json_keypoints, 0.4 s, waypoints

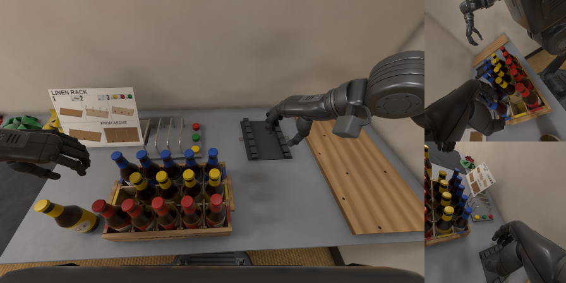R 347 -178 1101, 3 3 -100, 71 70 4, 43, tips 15 18 125, 21 76 125, 3 76 125, -13 76 121, -27 79 109. L 249 337 1082, 4 -2 -100, -24 97 -3, 43, tips 15 -18 124, 21 -76 125, 4 -76 126, -13 -76 122, -28 -78 109. Base. Head 0 52. Camera 70 1 1431, 61 0 -79, 0 -100 0
{"right": {"points": [343.8, -180.8, 1221.4, 324.3, -199.8, 1100.3, 369.4, -155.5, 1102.7], "thumb": [15.0, 17.7, 124.8], "index": [20.8, 75.7, 125.4], "middle": [3.5, 76.2, 125.4], "ring": [-12.9, 76.3, 121.4], "little": [-27.5, 78.5, 109.2]}, "left": {"points": [244.3, 339.8, 1201.5, 241.7, 367.4, 1080.6, 257.1, 306.5, 1082.7], "thumb": [14.8, -17.8, 124.5], "index": [20.9, -75.6, 125.4], "middle": [3.5, -75.8, 125.5], "ring": [-12.9, -75.9, 122.0], "little": [-28.1, -77.6, 109.3]}, "base": [0.0, 0.0, 0.000], "head": [0.001, 0.900]}

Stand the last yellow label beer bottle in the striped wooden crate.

{"right": {"points": [343.6, -180.8, 1221.5, 324.2, -199.7, 1100.5, 369.0, -155.7, 1102.8], "thumb": [15.1, 18.3, 124.3], "index": [20.7, 75.4, 125.4], "middle": [3.5, 76.3, 125.3], "ring": [-12.9, 76.4, 121.4], "little": [-27.4, 77.9, 109.2]}, "left": {"points": [199.4, 409.4, 1194.4, 188.9, 438.8, 1074.4, 211.3, 379.9, 1074.5], "thumb": [14.9, -17.5, 124.5], "index": [20.9, -75.8, 125.4], "middle": [3.6, -75.9, 125.5], "ring": [-12.8, -76.0, 122.0], "little": [-27.1, -78.6, 109.3]}, "head": [-0.002, 0.900]}
